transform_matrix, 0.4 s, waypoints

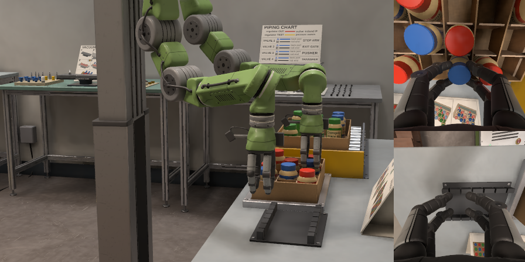R 363 -441 62, 0 -1 -100, 9 100 0, 24, tips 19 -20 146, 18 20 146, -18 20 146, -18 -20 147. L 488 -73 35, 0 0 -100, 10 99 0, 24, tips 20 19 146, 18 -21 146, -18 -19 146, -18 19 146. Base. Camera 454 -1881 474, -17 97 -19, 99 17 -1
right matrix: -0.996 0.091 0.003 0.363 0.091 0.996 -0.005 -0.441 -0.004 -0.005 -1.000 0.062; gripper: 0.024; thumb: 0.019 -0.020 0.146; index: 0.018 0.020 0.146; middle: -0.018 0.020 0.146; ring: -0.018 -0.020 0.147
left matrix: -0.995 0.102 0.005 0.488 0.102 0.995 -0.001 -0.073 -0.005 0.000 -1.000 0.035; gripper: 0.024; thumb: 0.020 0.019 0.146; index: 0.018 -0.021 0.146; middle: -0.018 -0.019 0.146; ring: -0.018 0.019 0.146
base: 0.000 0.000 0.000

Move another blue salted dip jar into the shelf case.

right matrix: -0.996 0.091 0.003 0.363 0.091 0.996 -0.007 -0.441 -0.003 -0.006 -1.000 0.062; ring: -0.018 -0.021 0.146
left matrix: -0.995 0.103 0.004 0.488 0.103 0.995 0.000 -0.073 -0.004 0.000 -1.000 0.035; gripper: 0.035; thumb: 0.019 0.026 0.146; index: 0.018 -0.028 0.146; middle: -0.018 -0.027 0.146; ring: -0.018 0.027 0.146
